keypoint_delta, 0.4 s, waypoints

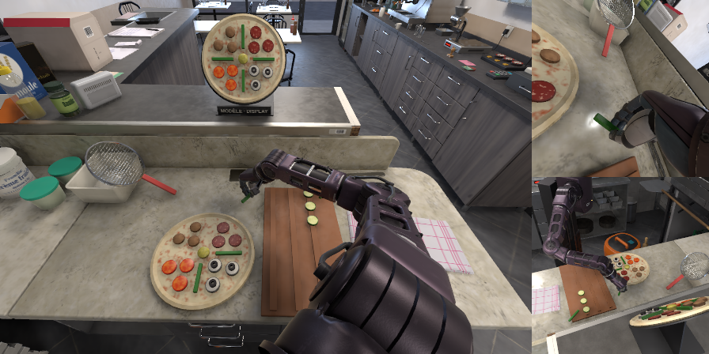R -56 570 504, 0 100 1, -76 -1 65, 5, tips 12 29 105, 20 46 106, 6 47 106, -8 34 49, -18 34 45. Base. Head -48 44. Camera 630, 0 70 71, 100 0 0

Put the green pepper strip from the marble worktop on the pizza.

R494500495496500502504500494t501512496i499493498m499495498r500501498l500500499 B500500500 E502501
